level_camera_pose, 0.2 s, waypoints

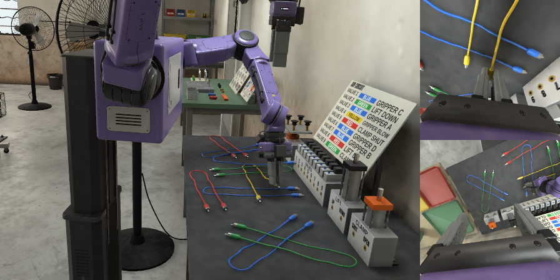R 158 83 906, 0 100 0, 8 0 100, 94. L 233 483 1146, 7 96 -27, 97 0 26, 12. Base. Camera 541, 2 30 95, 100 -5 0
R540521476500600500508500600094 L558621537507596473597500526012 B500500500

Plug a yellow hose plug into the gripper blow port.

R540521477 L559619541511596474591500541000
